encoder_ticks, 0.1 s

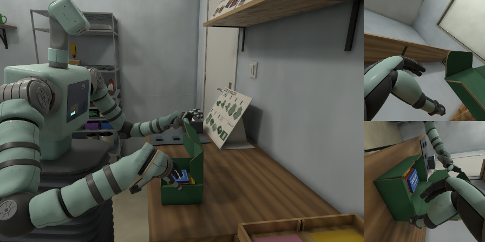R joints 20 46 -5 110 110 -76 -62, 482 -217 898, 55 25 -80, -13 97 21, 40, tips 13 13 105, 18 66 105, 3 66 105. L joints 29 20 -8 96 125 -47 -60, 548 62 995, 42 -83 -36, -21 29 -93, 75, tips 12 4 104, 18 -83 105, 3 -83 105. Torso joints 230. Camera 490 -895 1276, 0 96 -27, 100 1 2
2272,2575,1993,3302,3304,1186,1342,40,13,13,105,18,66,105,3,66,105,2376,2271,1957,3137,3475,1514,1363,75,12,4,104,18,-83,105,3,-83,105,230

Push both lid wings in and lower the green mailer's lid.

2262,2586,2041,3280,3358,1159,1300,71,13,-4,105,18,83,105,3,84,105,2359,2273,1949,3170,3446,1543,1374,75,13,4,104,18,-83,105,4,-83,105,229
